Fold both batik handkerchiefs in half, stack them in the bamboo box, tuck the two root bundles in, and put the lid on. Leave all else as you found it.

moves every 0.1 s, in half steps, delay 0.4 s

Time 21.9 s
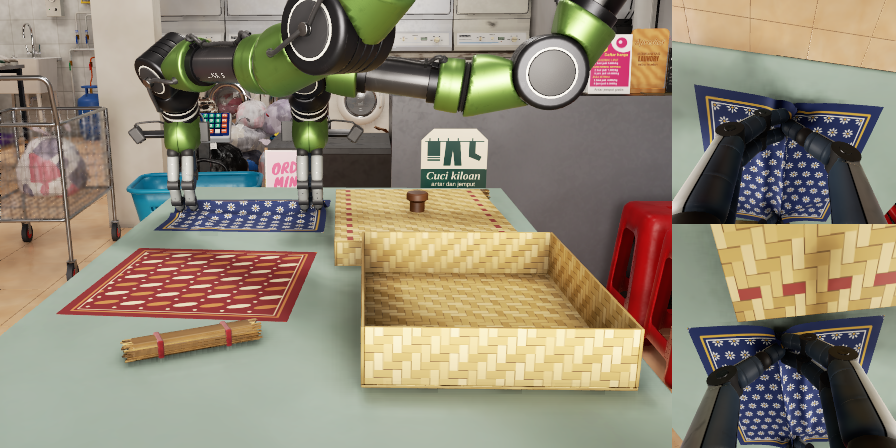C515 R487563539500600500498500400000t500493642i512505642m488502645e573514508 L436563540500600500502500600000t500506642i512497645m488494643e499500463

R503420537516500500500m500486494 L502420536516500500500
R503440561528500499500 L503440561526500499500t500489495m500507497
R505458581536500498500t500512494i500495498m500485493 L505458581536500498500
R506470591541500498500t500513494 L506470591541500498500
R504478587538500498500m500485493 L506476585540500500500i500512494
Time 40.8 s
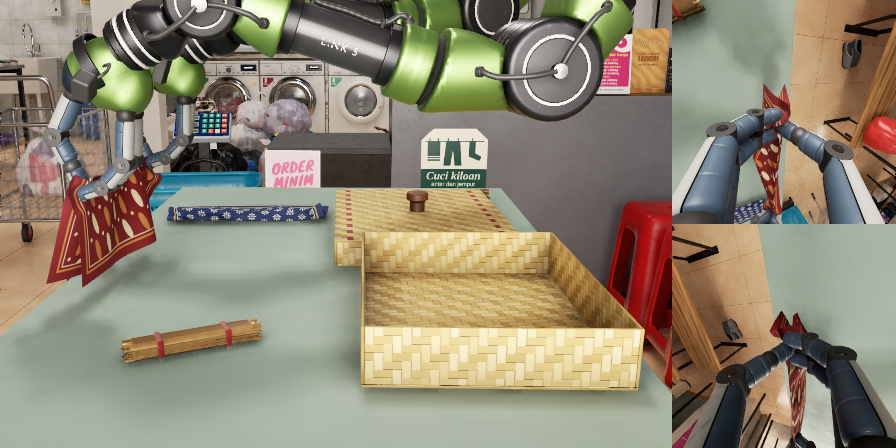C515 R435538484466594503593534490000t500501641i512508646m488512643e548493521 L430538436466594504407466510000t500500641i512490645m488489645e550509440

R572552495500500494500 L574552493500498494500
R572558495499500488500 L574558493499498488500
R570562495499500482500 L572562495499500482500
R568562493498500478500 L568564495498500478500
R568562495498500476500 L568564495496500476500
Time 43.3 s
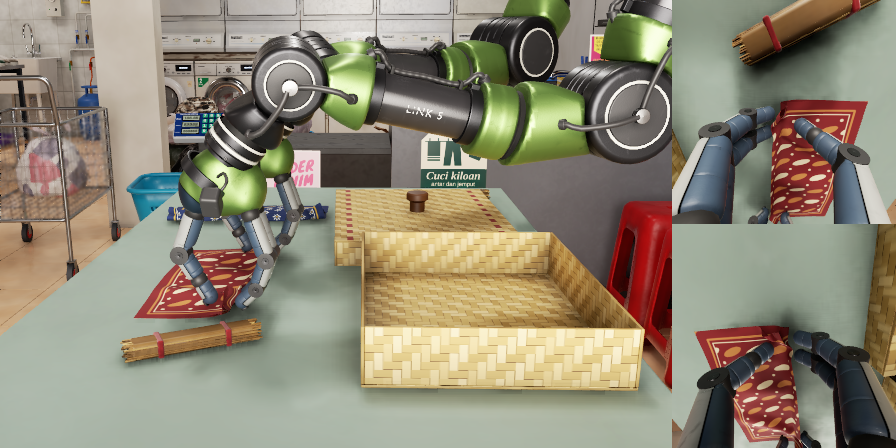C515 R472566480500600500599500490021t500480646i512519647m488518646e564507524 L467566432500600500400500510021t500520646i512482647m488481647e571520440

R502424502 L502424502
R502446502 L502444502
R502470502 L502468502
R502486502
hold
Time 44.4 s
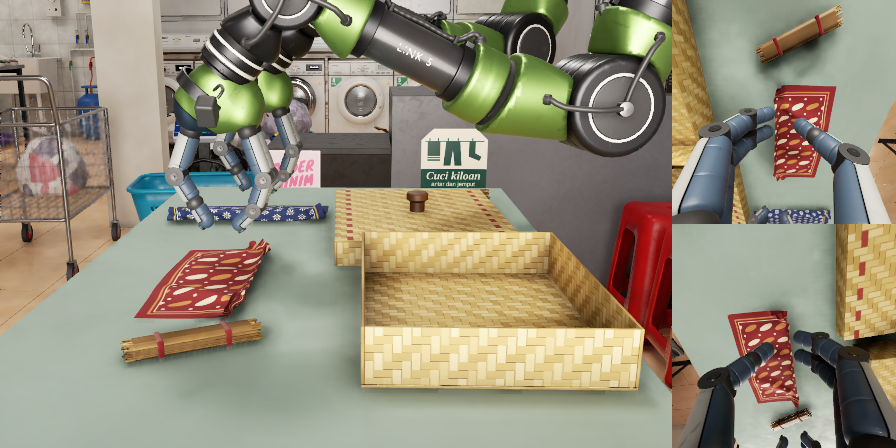C515 R472546480500600500599500490021t500481646i512519647m488518646e562506523 L468546432500600500400500510021t500520646i512482647m488481647e566519440

L502500496 B497530456
B497536447
B497541438
B496545432
B496549427
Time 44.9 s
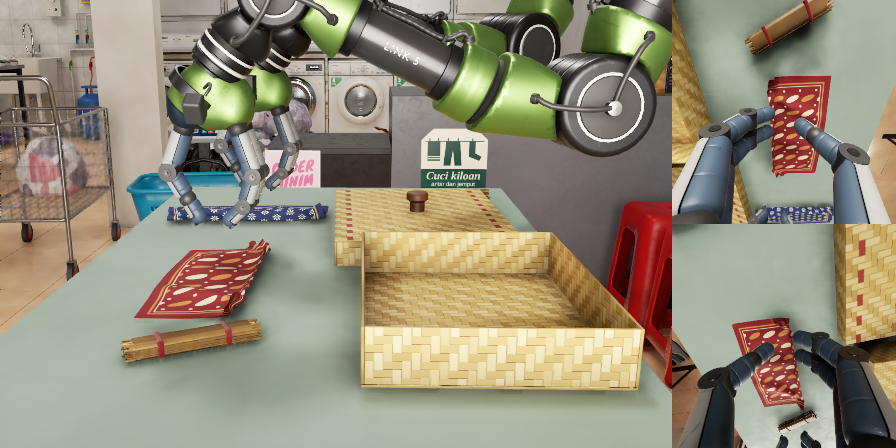C515 R472546485500600500598500482021t500481646i512519647m488518646e565506520 L463546438500600500402500517021t500520646i512482647m488481647e561519437

B496552423
B497553421
B497552422
B497550425
B496548428
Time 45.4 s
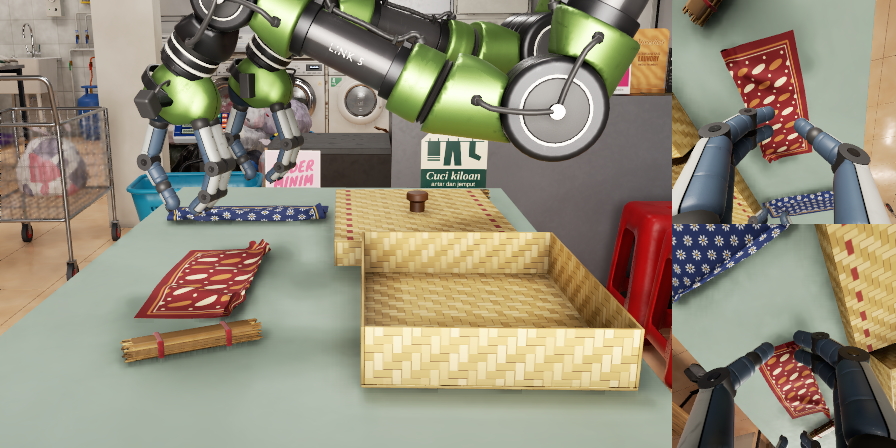C515 R472546502500600500590500456021t500481646i512519647m488518646e572506511 L451546459500600500410500544021t500520646i512482647m488481647e546518431

B496544434
B497539441
B497533450
B497527460
B498519471
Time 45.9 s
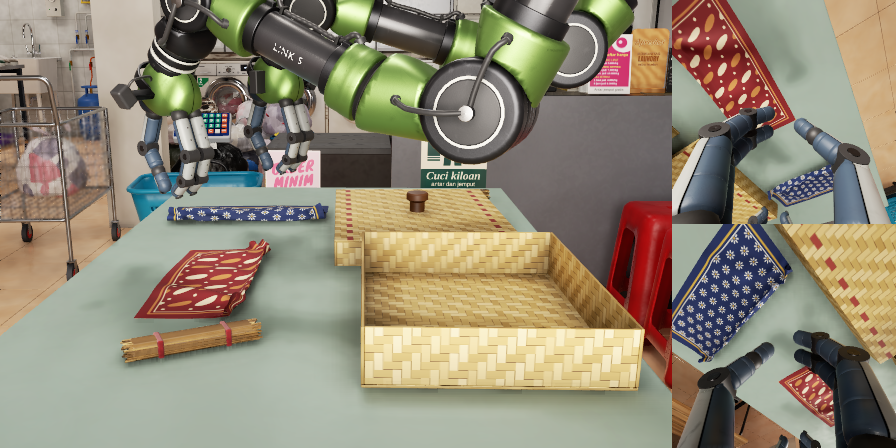C515 R477546517500600500575500434021t500481646i512519647m488518646e576506499 L445546480500600500424500565021t500520646i512482647m488481647e529518430

B499512482
B499505492
hold
hold
hold
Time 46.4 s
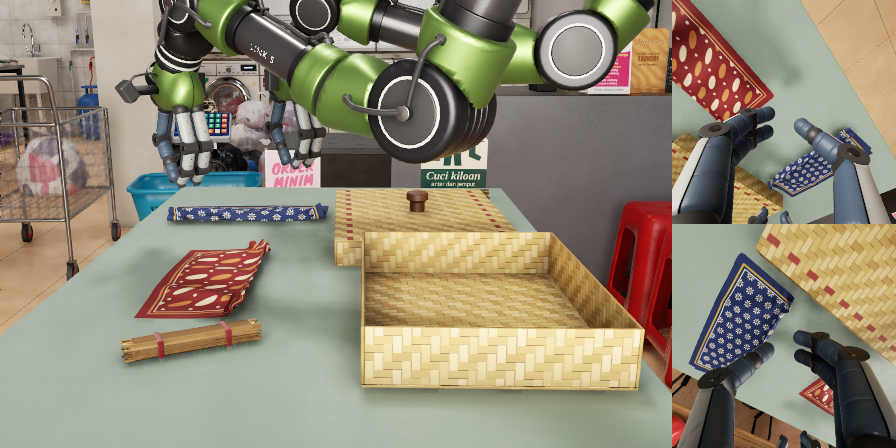C515 R481546525500600500564500423021t500481646i512519647m488518646e576506494 L444546494500600500435500576021t500520646i512482647m488481647e521518431

hold
R501498499500502500500t500499500i500501500m500501500 L500498500500502500500
R506498500500510500500t500495500i500504500m500505500 L498498514500510500500t500504500i500495500m500496500
R508500499500522500500 L494498534500522500500
R514500499500544500500t500497500 L484500569500544500500
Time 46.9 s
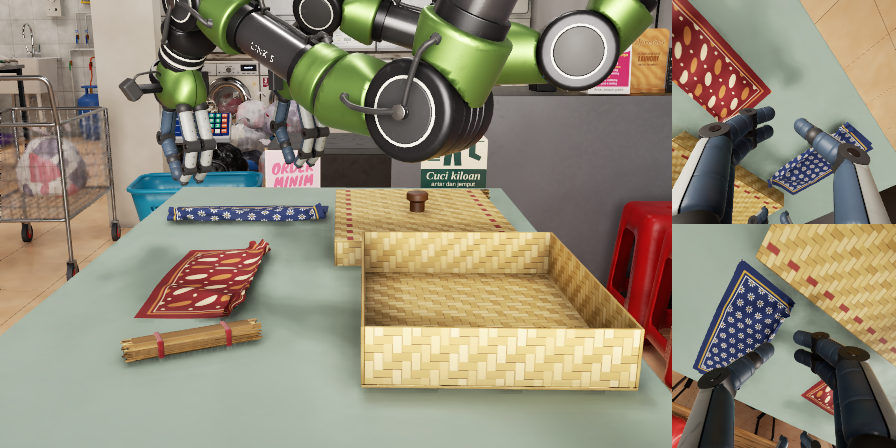C515 R482546526500600500564500423021t500481646i512519647m488518646e576506493 L445546495500600500436500577021t500520646i512482647m488481647e521519431

R517502499500562500500 L476502599500564500500
R518504497500576500500i500501500 L469504620501578501500m500499500
R520510499500580500500 L467508625501580501500
R517526499500572500500 L471524611501570501500
R516544500501556499500 L480540586503556500500
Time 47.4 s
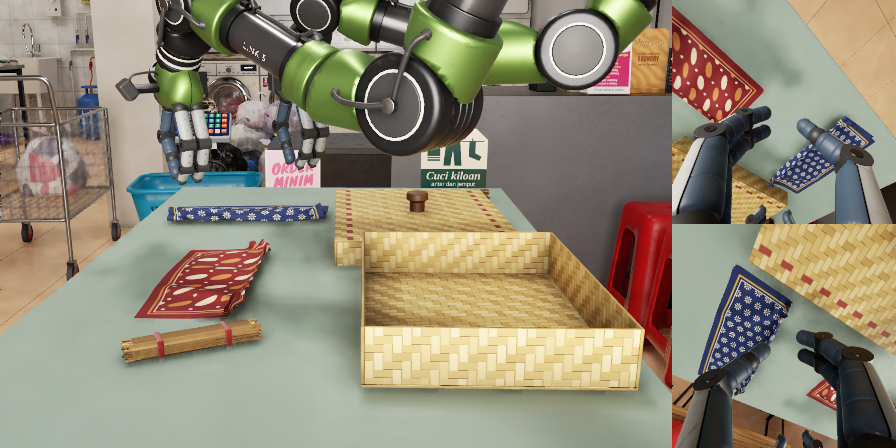C515 R483546525500600500550500414029t500476646i512522647m488523646e575505493 L443546502500600500449500586029t500524646i512477647m488478647e515514437

R511552499501534499500 L492550552503534500500
R507548498 L497546524503518500500
R504530498500506500500 L502532507501506501500
R504514498
hold
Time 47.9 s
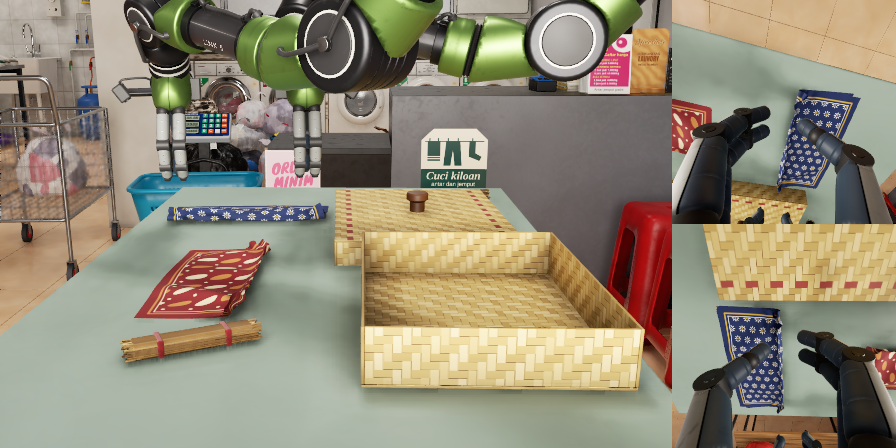C515 R486552525500600500502500400030t500476646i512523647m488523646e572502492 L436552524500600499497501600030t500524646i512477647m488477647e501499451

hold
hold
hold
hold
R503504500 L501504499
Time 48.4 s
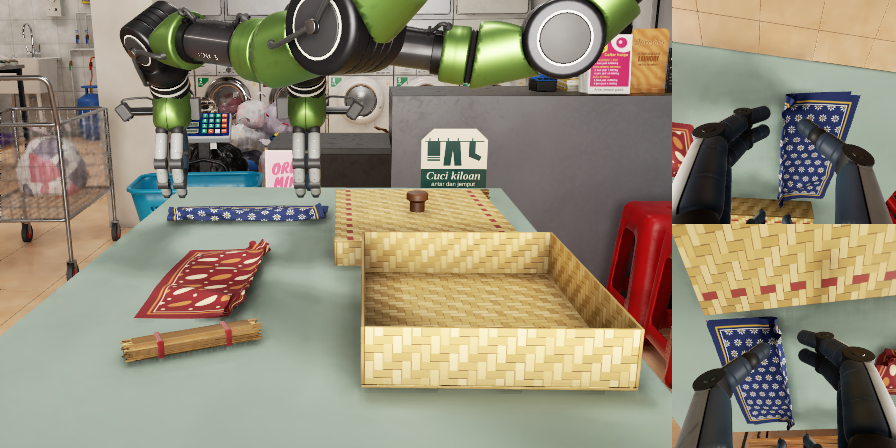C515 R487557525500600500498500400030t500476646i512523647m488523646e571502492 L436557526500600500502500600030t500524646i512477647m488477647e501499452

R503512500 L501510499
R503524500 L503522500
R503534500 L503532500
R503540500 L503540500
R503540500 L504540498
R503532500 L503532500
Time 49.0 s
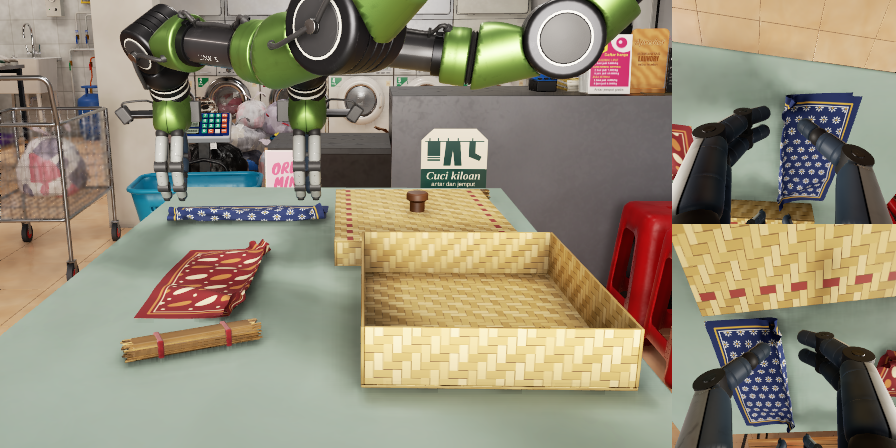C515 R487559525501600500498500400030t500476646i512523647m488523646e571502492 L435559526500600500502500600030t500524646i512477647m488477647e501498452

R503522500 L504522498
L503510500
R503504500
hold
Rt500504500i500496500m500496500 Lt500495500i500504500m500504500
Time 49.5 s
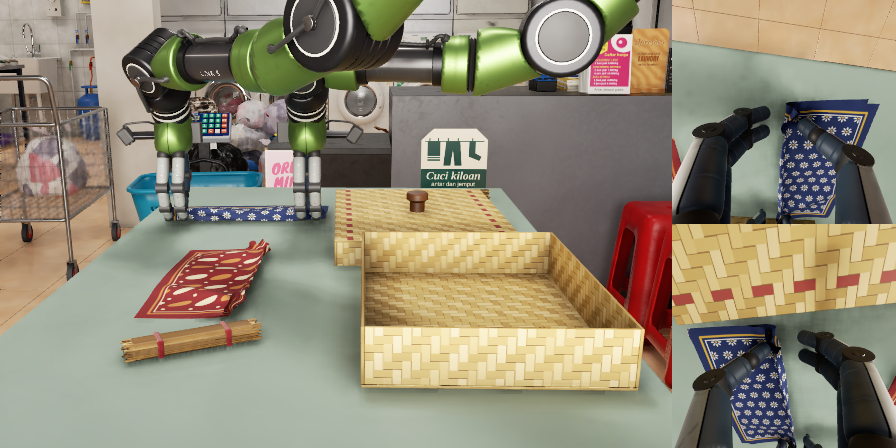C515 R486567525501600500498500400030t500476646i512523647m488523646e571502492 L435567526500600500502500600030t500524646i512477647m488477647e500497452

Rt500505500i500495500m500495500 Lt500494500i500505500m500505500
Rt500505500i500495500 Lt500494500i500505500m500505500
Rt500505500i500495500m500495500 Lt500494500i500505500m500505500
Rt500505500i500495500m500495500 Lt500494500i500505500m500505500
Rt500505500i500495500m500495500 Lt500494500i500505500m500505500
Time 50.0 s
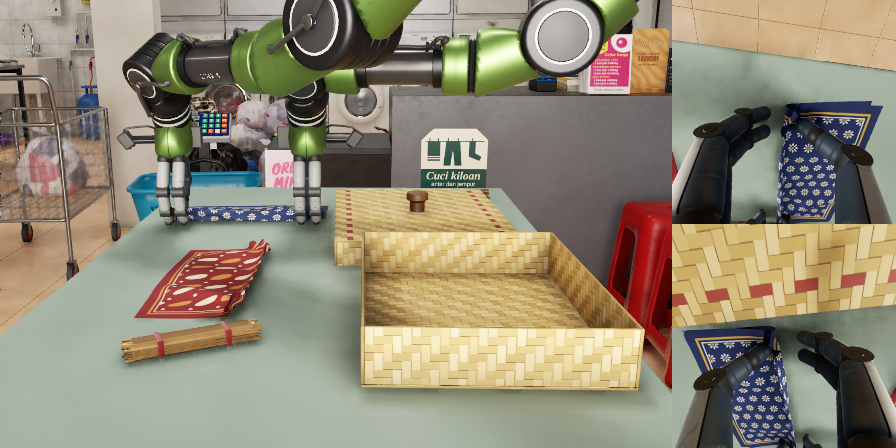C515 R486568525500600500498500400024t500479646i512520647m488520646e571502492 L435568526500600500502500600023t500520646i512479647m488480647e500497452

Rt500505500i500495500m500495500 Lt500494500i500505500m500505500
Rt500505500i500495500m500495500 Lt500494500i500505500m500505500
Rt500505500i500495500m500495500 Lt500494500i500505500m500505500
Rt500505500i500495500m500495500 Lt500494500i500505500m500506500
Rt500505500i500495500m500495500 Lt500494500i500505500m500506500
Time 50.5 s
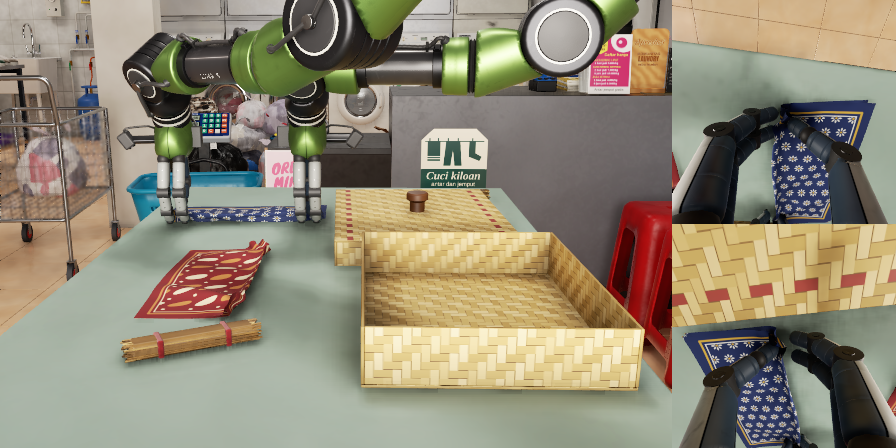C515 R486567525500600500498500400008t500487646i512512647m488513647e571502492 L435568526500600500502500600006t500510646i512487647m488488647e500497452

Rt500505500i500494500m500495500 Li500505500m500506500
Rt500506500i500494500m500495500 Lt500496499i500506500m500507499
Ri500494500m500495500 Li500507499
Rt500503498i500496498m500498499 Lt500492496i500506497m500507497
Rt500514493i500488494m500489495 Lt500482490i500513493m500514493
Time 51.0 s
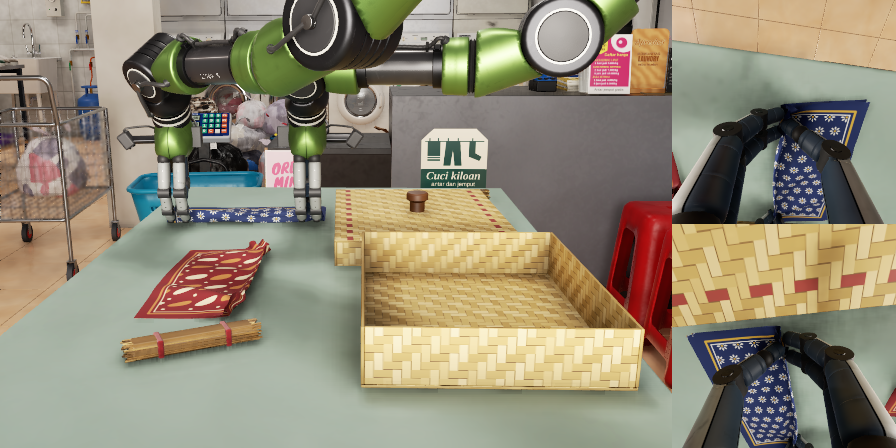C515 R486568525500600500498500400000t500494646i512506647m488507647e571502492 L435568526500600500502500600000t500505647i512492648m488493648e500497452

Rt500523487i500481490m500482491 Lt500474484i500520489m500521489
Rt500529482i500476487m500478488 Lt500472482i500522488m500523487
R503496500t500528483 L504496498
R504486498 L504486498
R504472498 L504470498m500522488
R503446500 L503444500
R503424500 L503422500
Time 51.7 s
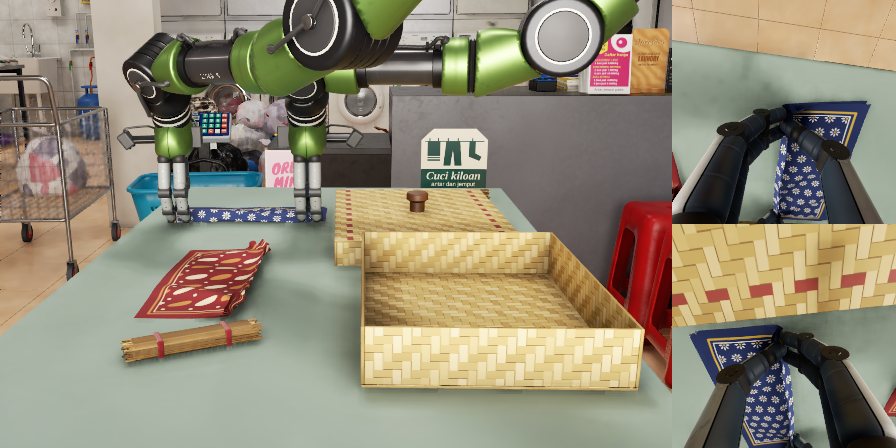C515 R486567525500600500498500400000t500495646i512505648m488504647e571502492 L435568526500600500502500600000t500504646i512494647m488495648e500497452

R503404500 L503404500
R503394500 L504394498
R503384500 L503384500
R503378500 L503378500
R503376500 L503374500
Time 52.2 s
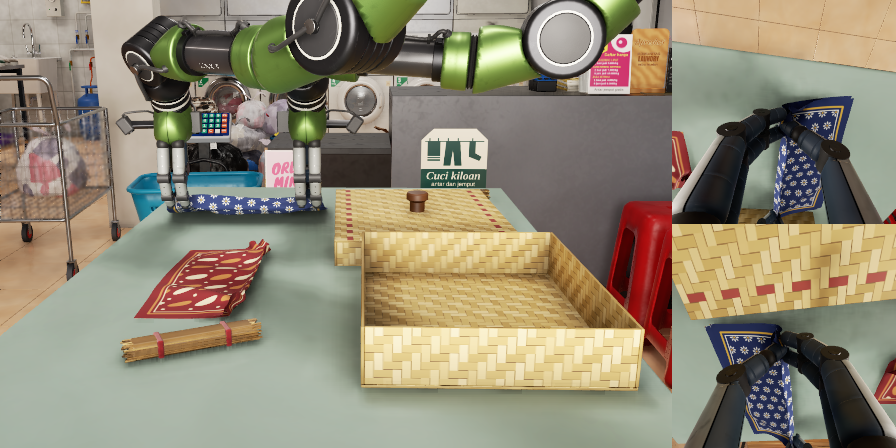C515 R486558525500600500498500400000t500495646i512505648m488504647e572502492 L436558526500600500502500600000t500504646i512494647m488495647e501499452

R503382500 L503380500
R503402500 L501402499
R503428500 L504430498
R503460500 L503458500
hold
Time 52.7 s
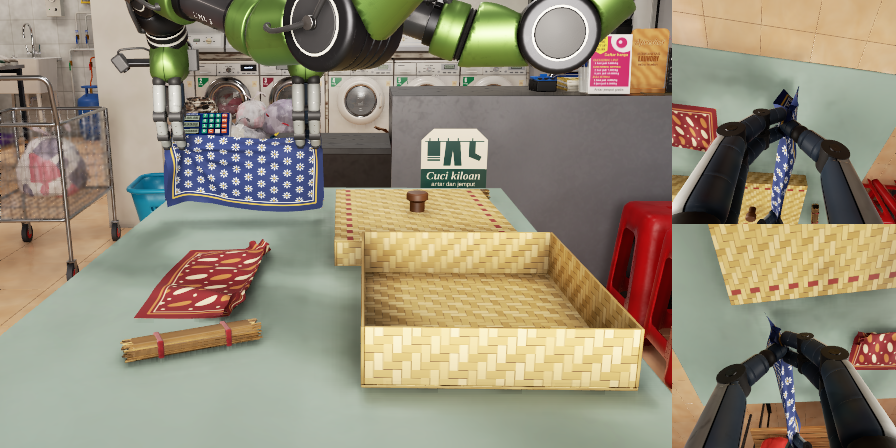C515 R486531525500600500498500400000t500495646i512505648m488504647e568499493 L435531526500600500502500600000t500504646i512494647m488495647e499496453

hold
hold
hold
hold
hold
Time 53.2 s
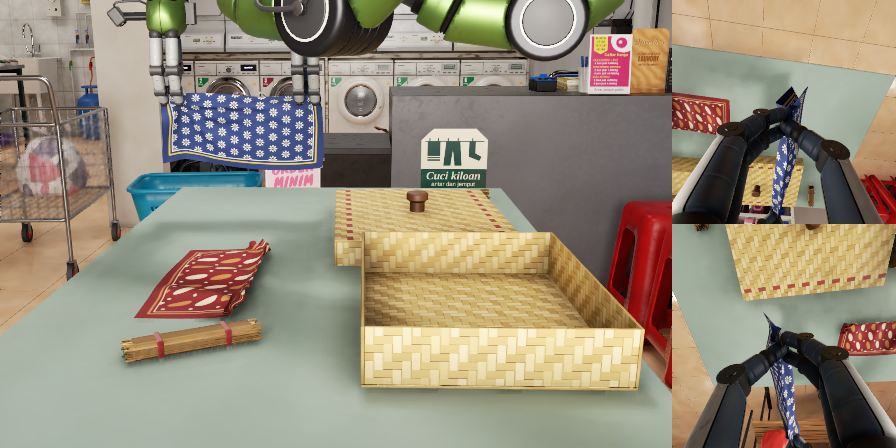C515 R486522525500600500498500400000t500495646i512505648m488504647e566497493 L435522526500600500502500600000t500504646i512494647m488495647e497494455

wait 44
B500499501
B500496506
B499492514
B499487523
R506496500 B499482532
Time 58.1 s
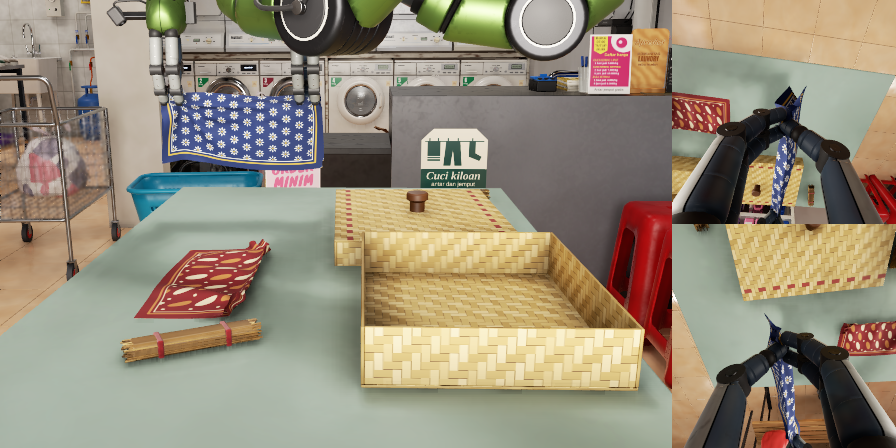C515 R486522525500600500498500400000t500495646i512505648m488504647e566497493 L435522526500600500502500600000t500504646i512494647m488495647e497494455

B499477540
B498472547
B498468553
B499465560
B499462566
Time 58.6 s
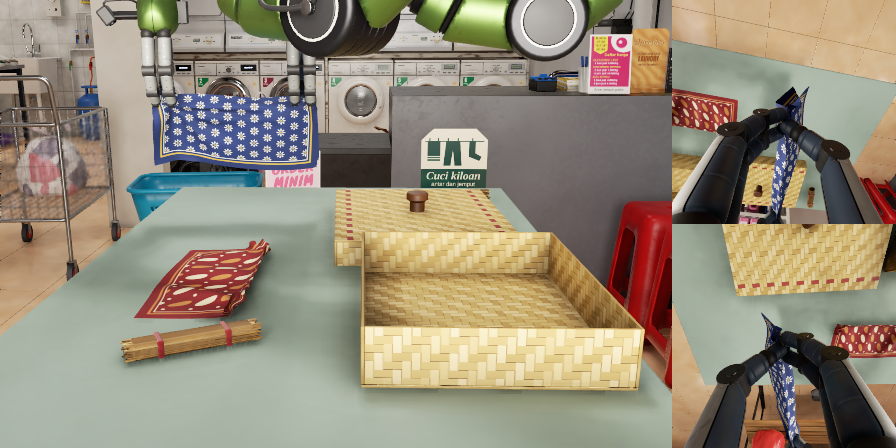C515 R484522518500600500508500400000t500495646i512505648m488504647e566497494 L433522514500600500492500600000t500504646i512494647m488495647e502494449

B499459571
B499457575
B499455578
B499454580
B499453582
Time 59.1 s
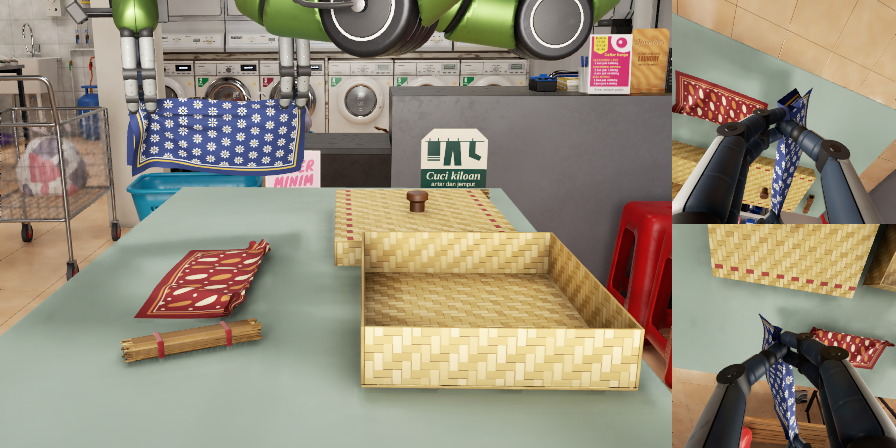C515 R481522503501600500528500404000t500495646i512505648m488504647e566497496 L432522489500600500472500596000t500504646i512494647m488495647e514493438

B499452583
B499452582
B499453581
B499455579
B499457575
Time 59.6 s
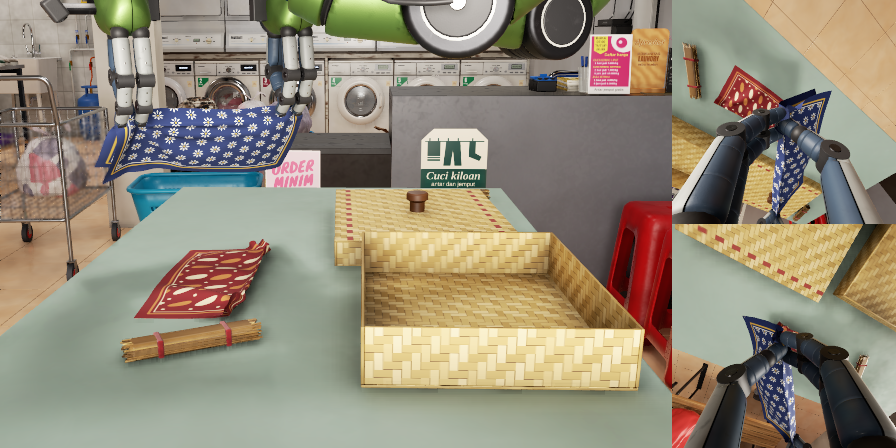C515 R482522480500600500555500417000t500495646i512504648m488504647e566497499 L440522452500600500445500583000t500503646i512494647m488495647e534493427

B499459571
B499462567
B499465561
B498468554
B498472548
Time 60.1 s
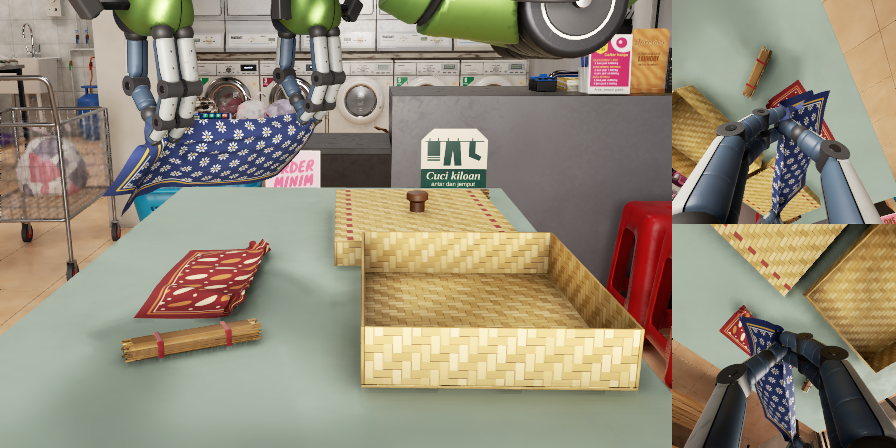C515 R491522457500600500579500438000t500495646i512504647m488504647e565496501 L460522417500600500421500561000t500503646i512493647m488495647e554493424

B499477541
B499482533
B499486524
B499491515
B500496507
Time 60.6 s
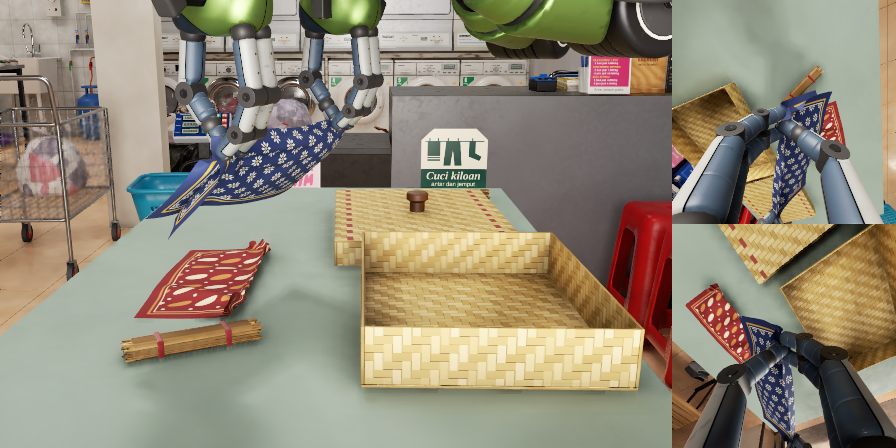C515 R500522446500600500589500454000t500496646i512504647m488504647e563496503 L476522401500600500411500546000t500503645i512493647m488495647e569494424

hold
hold
hold
hold
hold
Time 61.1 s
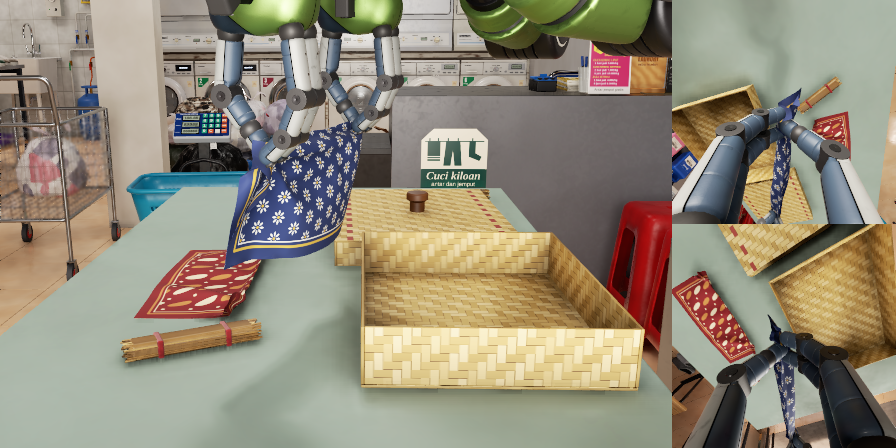C515 R503522442500600500592500460000t500496646i512504647m488504647e563497503 L483522395500600500408500540000t500503645i512493647m488495647e572493425

hold
hold
hold
hold
hold
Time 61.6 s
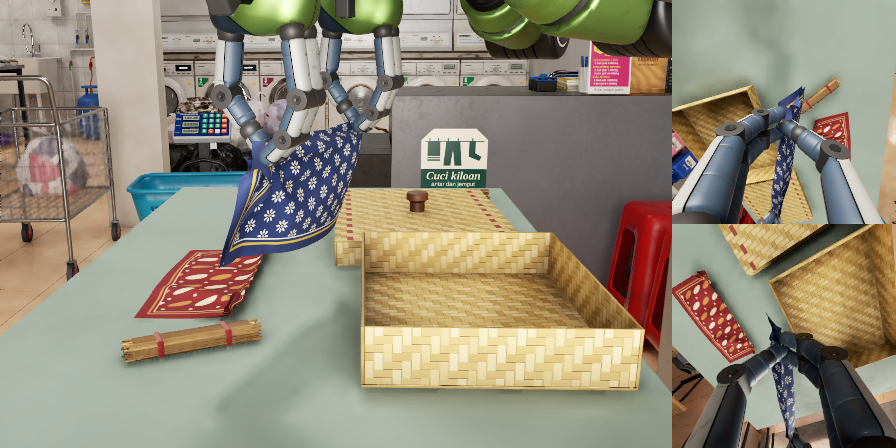C515 R503522442500600500592500460000t500496646i512504647m488504647e563497503 L483522395500600500408500540000t500503645i512493647m488495647e572494425

hold
R508498507501494503500 L518496504501494503500
R514498513502488507500 L536496506502488507500
R526498522504476514500 L569498507504476514500
R536498530504464520500 L597498513505464521500
R545502535505458523500 L616500515505458523500
R546508533505458523500 L619506518505458523500
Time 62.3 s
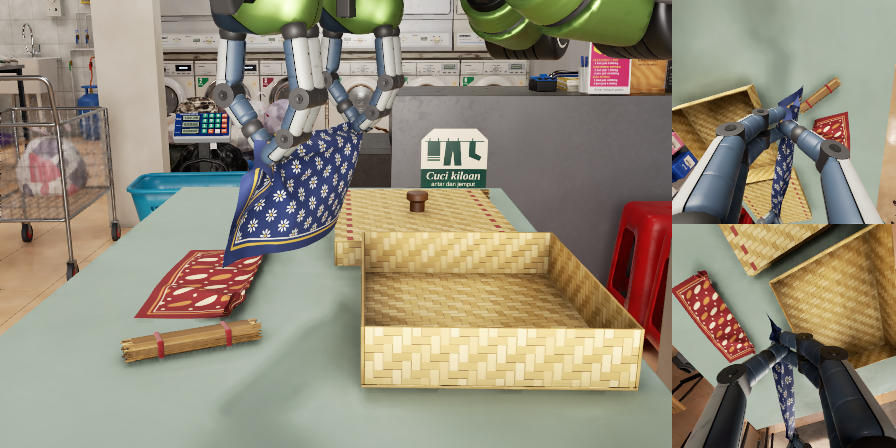C515 R504522442499600501593501462000t500496646i512504648m488504647e564498504 L485522395499600501407499537000t500503645i512493647m488495647e575496425

R539528528504464520500 L602528516504464518500
R531552519503474516500 L578552512504474514500
R528576512501484509500 L554576508502484507500
R530590504 L541590504
R540592501 L544592501
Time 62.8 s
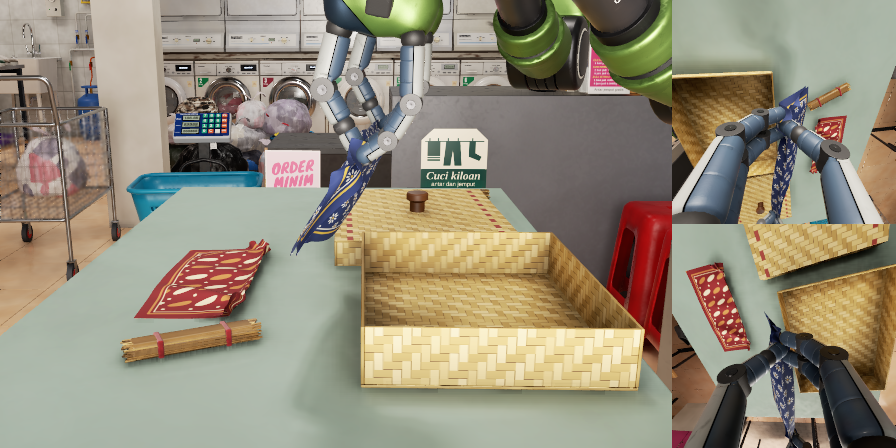C515 R512523448483599501598517489000t500496646i512504648m488504647e575510514 L506523398482598501402482511000t500503645i512493647m488495647e597515434

R551586501 L552586501
R561578500499500497500 L561576500499500496500
R565572501498500493500 L566572500498500493500
R566572500498500487500 L566570500498500487500
R566572500500500483500 L566572500499500485500
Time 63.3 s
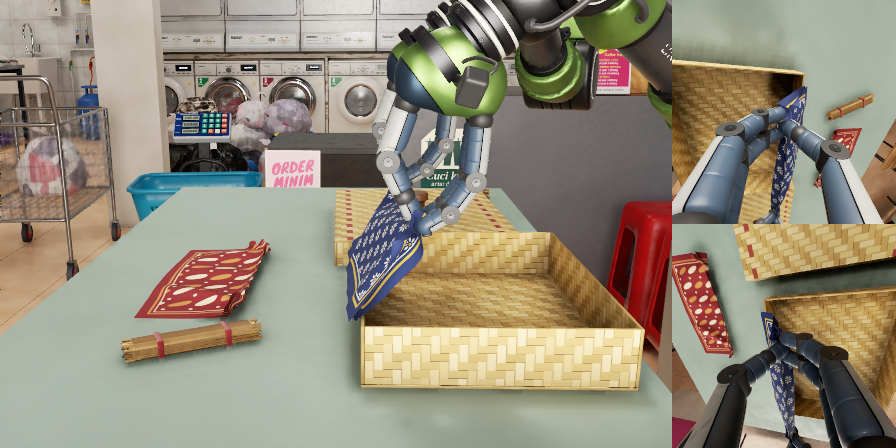C515 R519541449479598501598521496000t500496646i512504648m488504647e582517523 L516541398479598501402479504000t500503645i512493647m488495647e612522441

R564568499498500480500 L564568499498500480500
R563564501498500480500 L564564499498500480500
R559552499498500480500 L559554499498500480500
R555544500500500483500 L555542500500500483500
R542530502500500487500 L542528502500500487500
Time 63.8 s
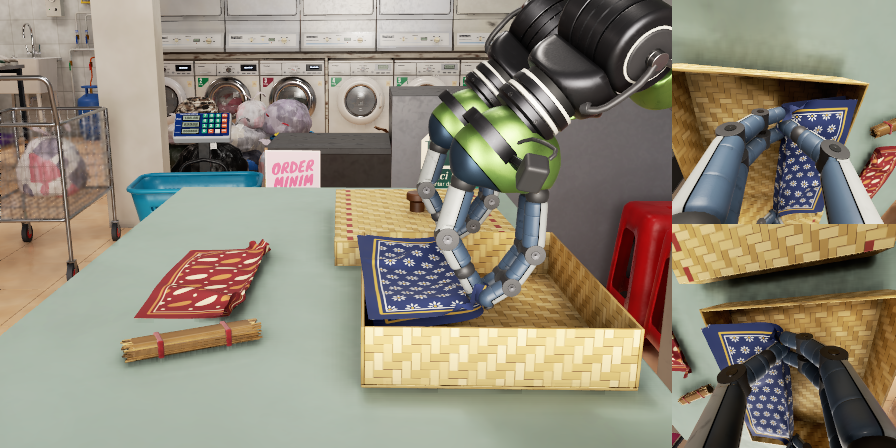C515 R534558449489599500599511496000t500496646i512504648m488504647e587519527 L532558398490599500401490504000t500503645i512493647m488495647e622525446

R529518502499500491500t500526484i500478488m500479489 L529518502t500475484
R516508501t500517489i500486492m500487493 L516508501499500496500t500484490i500515492m500513492
Rt500499497i500502497m500502498 Lt500502497i500500497m500498497
Rt500486500i500513499m500513500 Lt500515500i500490499m500488499
Rt500484500i500515499m500515500 Lt500518501i500488500m500486500
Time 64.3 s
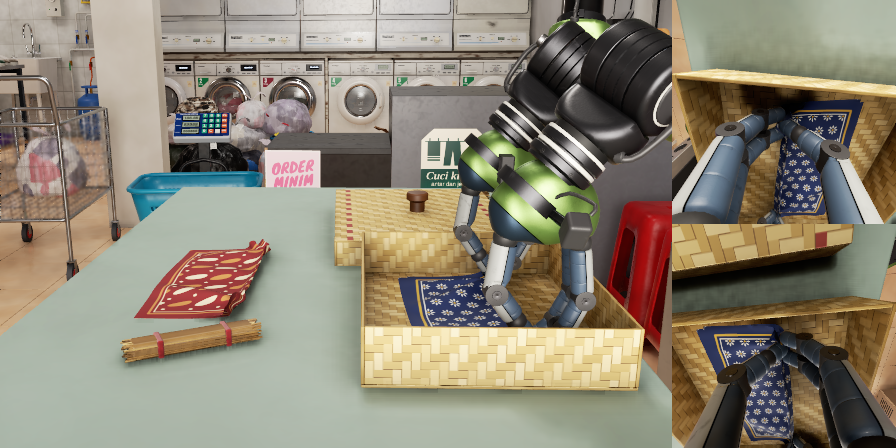C515 R543566448499600500600501496000t500496646i512504648m488504647e589520529 L541566397499600500400499504000t500503645i512493647m488495647e626526449

Rt500486501i500512501m500513501 Lt500515502m500488501
Rt500495500i500505500m500505500 Lt500506501i500495501m500495501
Lt500501500i500499500
hold
Lt500499500
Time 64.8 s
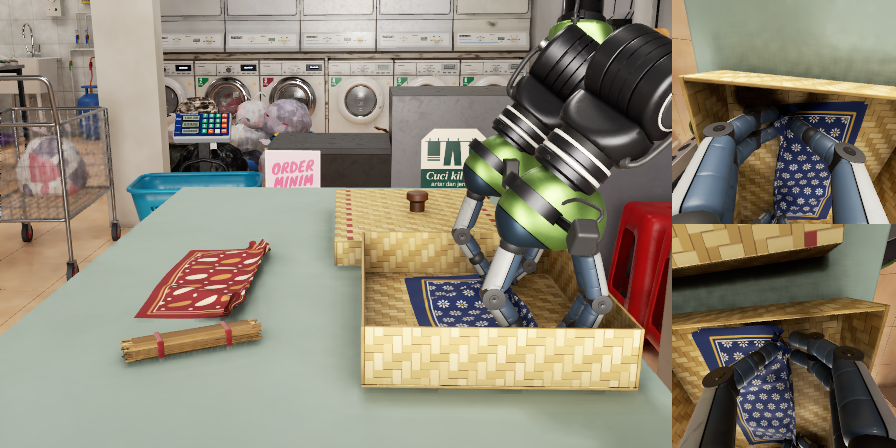C515 R544566448500600500600500496019t500481645i512517646m488517646e589521529 L542566397500600500400500504019t500519645i512483646m488483646e627526449

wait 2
R501484503 L501484503
R501466503 L501466503
R499434502 L499432502
R494410504t500496500i500504500m500504500 L494410504t500504500i500496500m500496500
R476406513 L476406513t500505500
R456422523 L454422524t500504500i500496500
R426450538500502500500 L423448539500502500500
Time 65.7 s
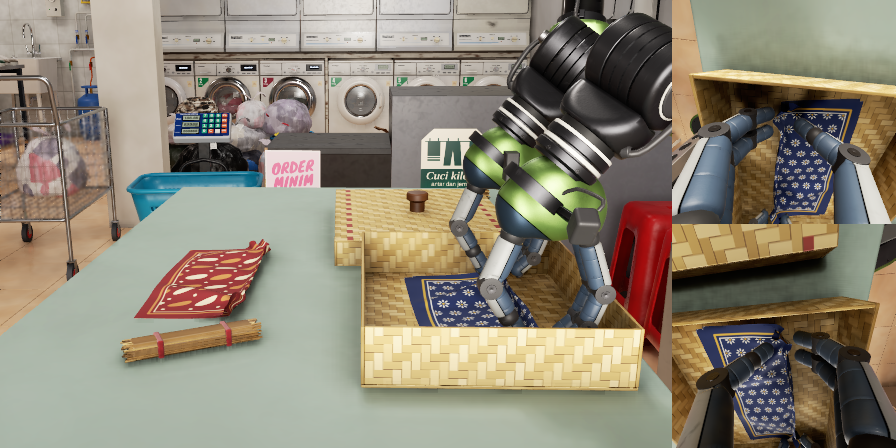C515 R544559448500600499600500496022t500480645i512519646m488519646e589520528 L542559397500600500400500504021t500520646i512481646m488481647e626526449

R403474547 L398472551
R386490554500504500500 L382490559500504500500
R381496556 L377496563
R380498558502504501500 L377498563
R382498559 L377496561499502502500
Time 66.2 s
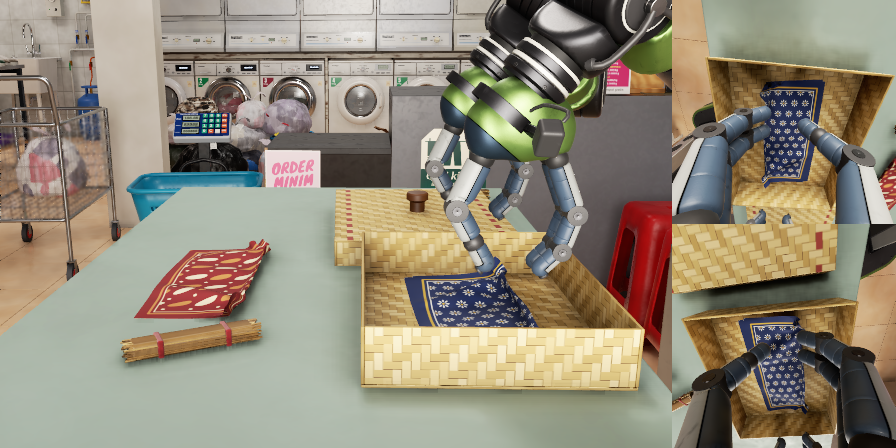C515 R533547453500600499600500495029t500476645i512522646m488523646e585519527 L530547402500600500400500505030t500524646i512477647m488477647e616524444

R383498557499504502500 L377496561499504502500
R380498558 L377496563
R380500558499504502500 L377498563
R380498558 L377498563499502502500
R384500555 L378500559499504502500
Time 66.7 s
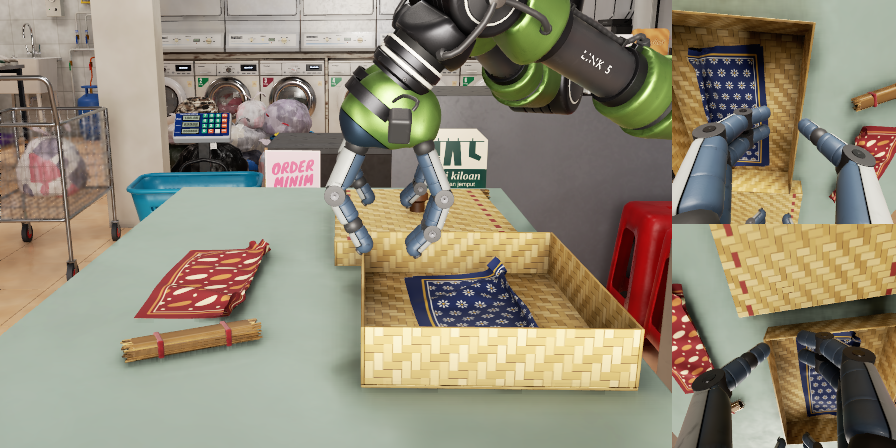C515 R507547464501600500600499493029t500476645i512522646m488523646e575517528 L504547415501600500400501507030t500524646i512477647m488477647e598517443

R389504552499502502500 L385504557
R408522544 L405522548
R431542535 L430540537
R461550522500502500500 L459550522
R483546511 L482546511
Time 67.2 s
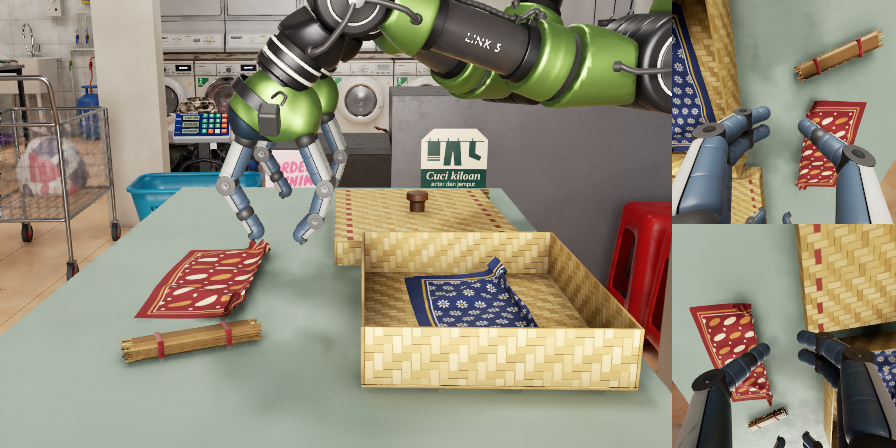C515 R482547476501600500600499491029t500476645i512522646m488523646e563513529 L477547427501600500400501510030t500524646i512477647m488477647e578505444

R497530503 L497530501
hold
R502504501499500502500 L504504499
hold
L502500501
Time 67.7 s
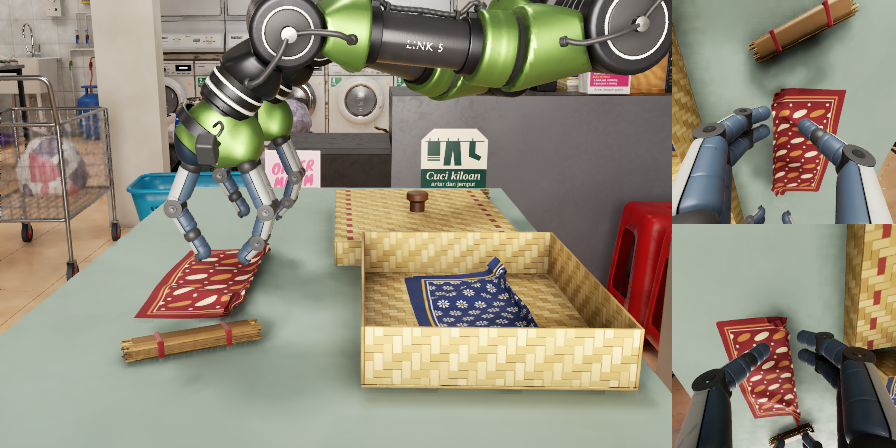C515 R472557480501600500599499490029t500476645i512522646m488523646e559511530 L467556432500600499400500510030t500524646i512477647m488477647e570498446

hold
hold
hold
hold
R503496499 L504498499
hold
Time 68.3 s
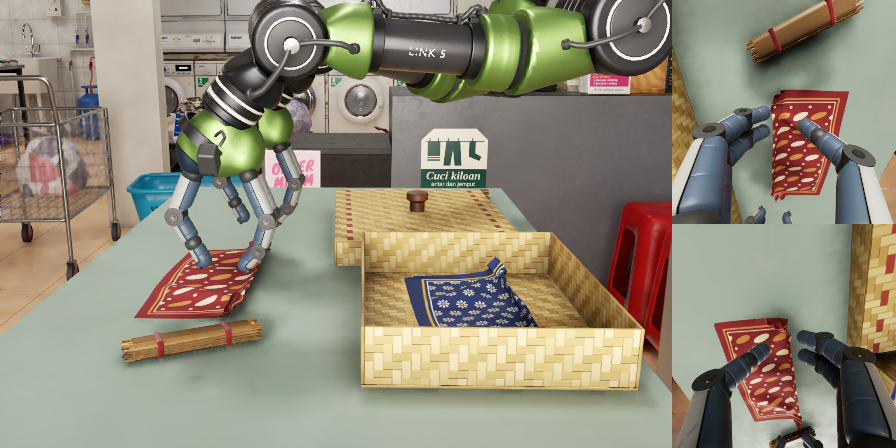C515 R472557480500600500599500490029t500476645i512522646m488523646e559511530 L467557432500600500400500510030t500524646i512477647m488477647e571499446

hold
R502498501
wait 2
R502504501 L502502501
R502512501 L502510501
R502524501 L502522501
R502534501 L502534501
R502542501 L502540501
R502542501 L502542501
